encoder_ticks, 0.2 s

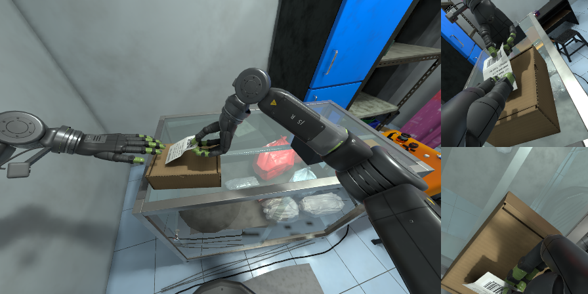R joints 93 10 -62 83 -83 88 -26, 491 138 133, -18 92 -34, 0 -34 -94, 0, tips 15 40 124, 21 51 126, 4 53 125, -12 47 122, -28 49 110. L joints 52 92 -34 113 130 -59 -50, 423 321 82, 10 -21 -97, -44 87 -23, 30, tips 55 -104 75, 27 -144 97, 5 -153 102, -18 -145 98, -40 -123 85. Torso joints 156. Base. Head 8 32. Camera 185 15 424, 71 12 -69, 14 -99 -3
3111,2157,1348,2995,1100,3045,1753,0,15,40,124,21,51,126,4,53,125,-12,47,122,-28,49,110,2644,3089,1659,3331,3524,1377,1479,30,55,-104,75,27,-144,97,5,-153,102,-18,-145,98,-40,-123,85,156,0,0,2048,2139,2412

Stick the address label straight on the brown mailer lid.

3104,2159,1344,2998,1096,3040,1756,0,17,46,122,20,46,124,4,51,124,-12,47,122,-28,49,110,2637,3064,1653,3305,3544,1364,1427,29,55,-104,74,27,-144,97,4,-153,102,-18,-145,98,-39,-123,85,156,0,0,2048,2139,2412
